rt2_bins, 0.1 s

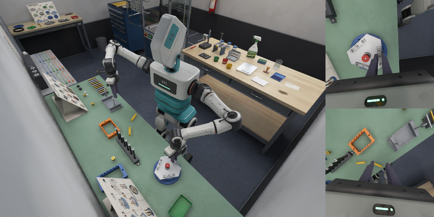R 354 -294 1110, 0 0 -100, -83 -56 0, 43. L 422 310 934, 1 0 -100, -99 17 -1, 13. Base. Camera 874 598 1935, -54 -45 -71, -64 76 0

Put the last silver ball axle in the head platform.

0 128 128 128 128 128 128 169 128 128 127 128 128 128 254 128 128 128
